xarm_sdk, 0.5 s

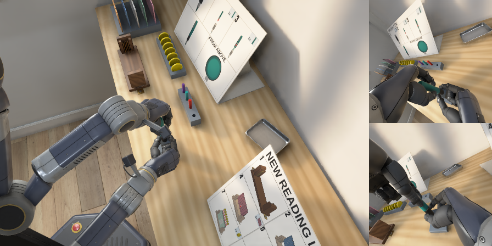R 403 270 848, -7 94 -34, 100 7 0, 3, tips 15 34 124, 16 60 126, 6 45 63, -10 43 56, -22 42 51. L 403 272 903, 0 -1 -100, -55 -84 1, 10, tips 15 -33 124, 24 -58 125, 6 -59 125, -10 -43 57, -21 -42 52. Base. Camera 484 -205 1666, -1 54 -84, 100 -7 -6
right.set_servo_cartesian([402.8, 269.5, 847.6, -179.6, -69.9, 93.8])
right.set_gripper_position(27)
right.move_thumb(15.3, 34.2, 124.3)
right.move_index(15.8, 59.5, 125.6)
right.move_middle(6.3, 45.1, 63.0)
right.move_ring(-9.9, 43.3, 55.9)
right.move_little(-21.9, 41.6, 51.2)
left.set_servo_cartesian([402.8, 271.5, 902.6, 179.4, -0.2, -33.2])
left.set_gripper_position(91)
left.move_thumb(15.2, -33.4, 123.9)
left.move_index(23.6, -58.2, 124.9)
left.move_middle(5.7, -59.2, 124.9)
left.move_ring(-10.3, -42.6, 56.8)
left.move_little(-21.5, -41.7, 51.7)
base.move(0.0, 0.0, 0.0)

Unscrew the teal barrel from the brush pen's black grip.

right.set_servo_cartesian([403.9, 268.3, 848.3, -179.4, -69.9, 93.6])
right.set_gripper_position(0)
right.move_thumb(19.3, 62.8, 112.1)
right.move_index(21.6, 29.2, 110.5)
right.move_middle(6.3, 45.2, 63.0)
right.move_ring(-10.2, 42.8, 55.4)
right.move_little(-21.3, 40.8, 51.5)
left.set_servo_cartesian([403.7, 272.5, 901.2, 180.0, 0.0, -36.8])
left.set_gripper_position(198)
left.move_thumb(15.4, -25.8, 124.3)
left.move_index(23.4, -65.7, 125.0)
left.move_middle(5.7, -66.4, 125.0)
left.move_ring(-10.4, -42.6, 57.7)
left.move_little(-21.5, -41.7, 50.7)
base.move(-0.1, 0.0, 0.0)
